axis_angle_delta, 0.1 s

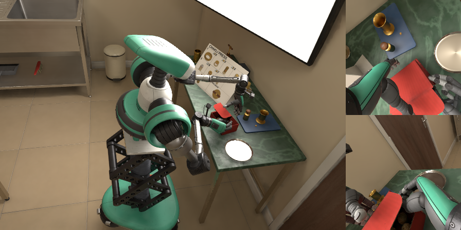R 520 50 859, 87 37 -32, 39 -92 -1, 0, tips 15 39 124, 25 50 125, 6 50 125, -10 43 56, -22 42 51. L 549 128 878, -63 -9 -77, -76 -11 64, 96, tips 15 32 110, 21 -125 111, 4 -125 112, -13 -124 110, -29 -120 89. Base. Camera -182 -894 1920, 24 69 -68, 96 -25 10

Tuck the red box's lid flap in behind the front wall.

right position: 0.0 0.0 0.0; rotation: -0.31 -0.39 0.87 0.1; thumb: 0.1 1.3 -0.5; index: -0.3 -0.7 -0.3; middle: 0.0 -0.4 -0.2; ring: 0.0 0.0 0.0; little: 0.0 0.0 0.0
left position: -1.4 -0.1 -1.7; rotation: 0.08 0.22 0.97 2.0; thumb: 0.0 -0.2 0.2; index: 0.0 0.2 0.1; middle: 0.0 0.0 0.0; ring: 0.0 0.0 0.0; little: 0.0 0.0 0.0
base: 0.0 0.0 0.0
